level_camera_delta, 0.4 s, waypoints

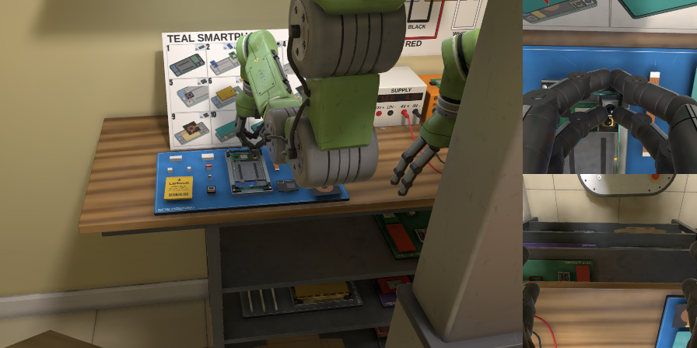R 346 553 792, 0 100 0, -98 0 -18, 126, tips 18 -74 147, 18 74 147, -18 74 147, -18 -74 147. L -10 635 1083, -3 98 18, 99 0 14, 0, tips 18 5 146, 18 -5 145, -18 -9 147, -18 10 147. Camera 691, 1 56 83, 100 -2 0

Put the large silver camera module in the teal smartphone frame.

R500500500500500500500 L498506500500500499500t500489494i500517491m500520489r500480490
